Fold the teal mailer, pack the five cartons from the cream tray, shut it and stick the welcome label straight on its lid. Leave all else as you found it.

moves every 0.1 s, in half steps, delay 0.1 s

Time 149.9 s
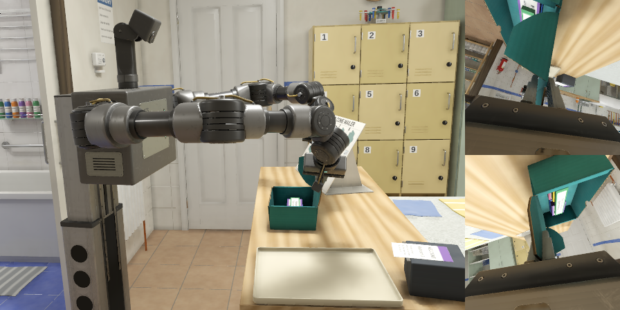C511 R564581546505564576401491514003e496526479 L570570578483564425599510486012e529522669

hold
hold
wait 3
R500498500500500500540
R500498500500500500540
R500500500500500500538
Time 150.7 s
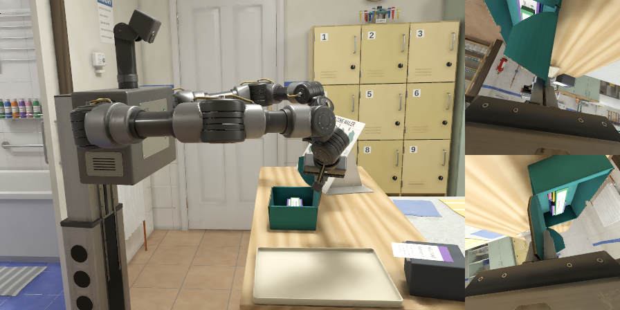C511 R564580546505564576401491514014e496526479 L570570578483564425599510486002e529522669

hold
R498500501
hold
R497484484
R497458453
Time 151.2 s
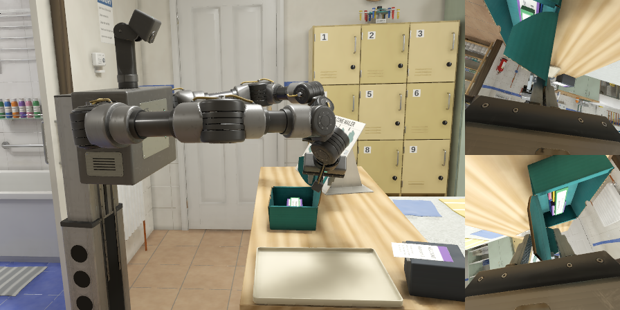C511 R564580546504564576401491514045e496526479 L570570578483564425599510486002e529522669

R496436423
R497430407
R511446412
R529474439e513474534
R543498465e529496559
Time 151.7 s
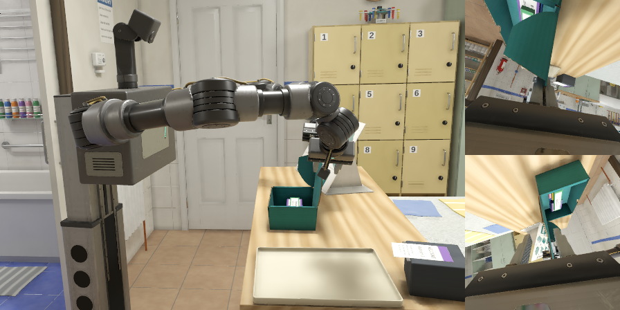C511 R565567526505564577401491514045e493516474 L569570578483564425599510486002e529522669

R548508480500500500500
R537516494
R518530511
R504542524
R500550533
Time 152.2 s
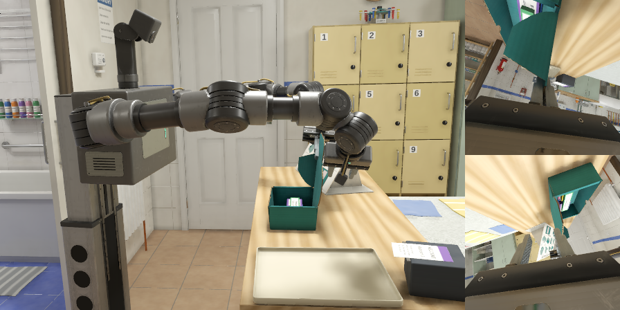C511 R574571524505564577401490514045e499519487 L570570578483564425599510486002e529522669

R491544533
R474528525
R462510517500500500500
R452500515
R453496523
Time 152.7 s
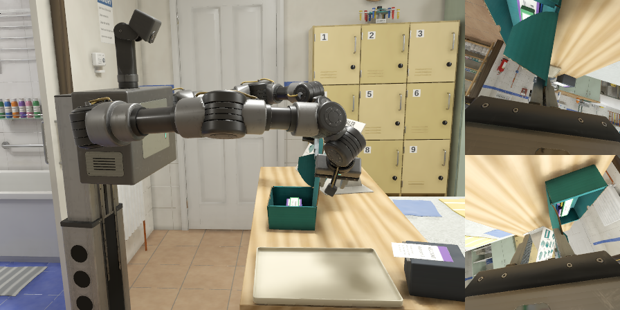C511 R568578531505564577401491514044e497523481 L569570578482564425598510485002e529522669

R460496533
R472498545
R484500551
R493502558
R499500562
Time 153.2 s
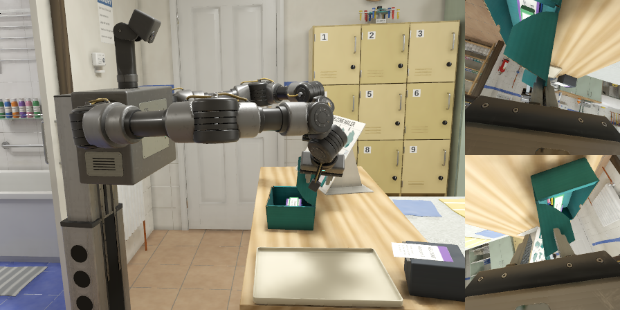C511 R561578540505564577401491514044e493525472 L569570578481564425598510484002e529522669

R504500553500500500471
R508500533
R508502514
R508502503
R504502500502498499497 L500498496499498498540
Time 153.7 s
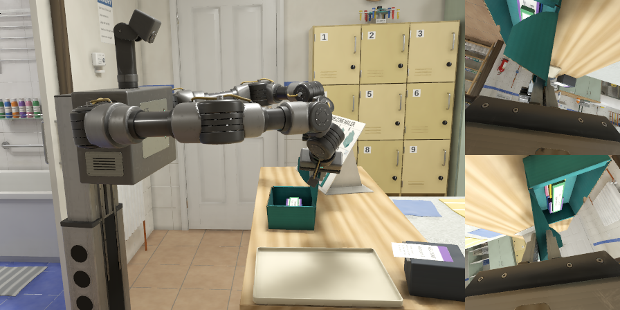C511 R562578549505564576401490514016e495526477 L569570578482564425598510485002e529522669

R504500500 L501498497499498498540
R503500501500500500500 L506482517500498500540
L516456554500498500533
L526430583
L531424593
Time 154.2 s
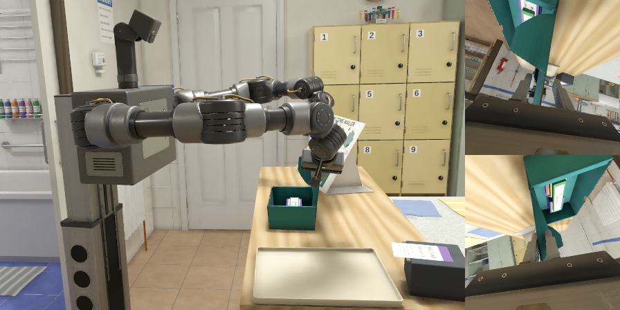C511 R563578549505564577401491514013e496526479 L572564584484564425599509486045e528519672

R500500500499500498493 L537434567504502498500
R497500499499500494493 L542454520510504493500
R496502500500500489493 L542472477519504489500
R492502497500500485500 L537484455525504487500
R488502499498500481500 L519490441527504488500
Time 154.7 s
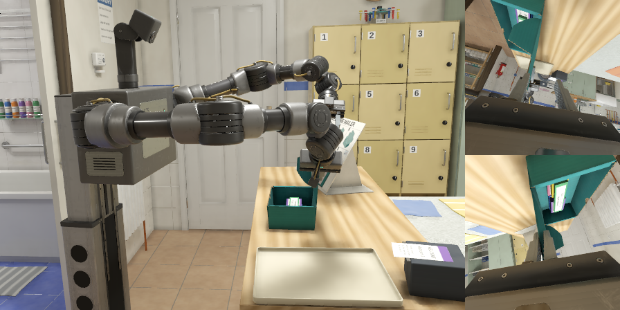C511 R563578549508564576401496514007e495526477 L581551593486571431599506485050e527505664

R487502499497500479500 L492500429525502491500
R487502501495500480500 L469508411522500495500
R490502502496500482500 L454516393521500497500
R494502501499500487500 L451518391517500499500
L452516403514500498500
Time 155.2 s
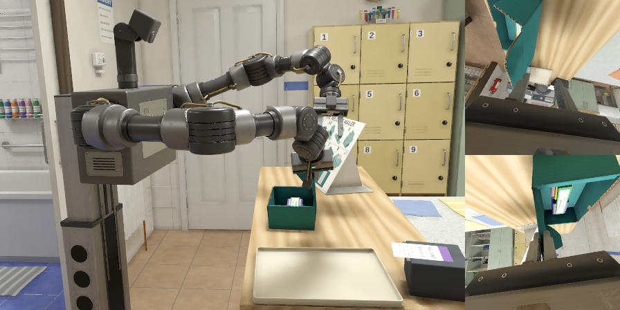C511 R560578550519564575402513514007e490529468 L577553572489584446599503484050e526498642

L466510434510500498500e492492462
L482504471
hold
hold
hold
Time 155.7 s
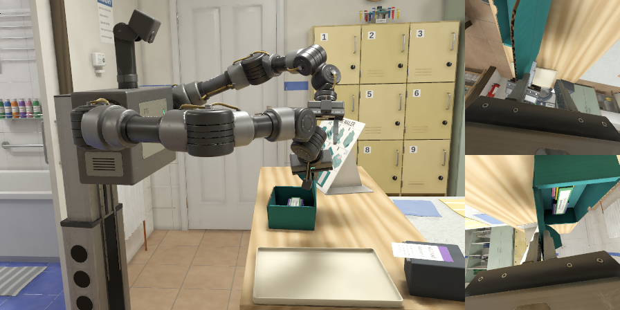C511 R560578549519563575402514514007e490530467 L571554560490587451599503485050e525497633

L484504498
L469510499
L462512504
L463518506
L464530503501506508500
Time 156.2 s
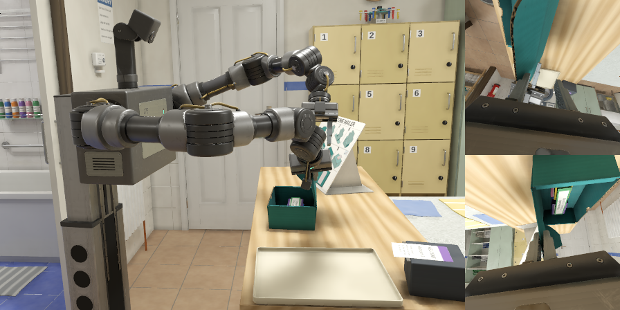C511 R559579549519563575402514513007e490530467 L565556561490587451599503485049e526498638

L465544500503510516500
R506498499500502500500 L474554501503510516500
L485556500503506512500
L491548500502504505500
L491538500502502504500
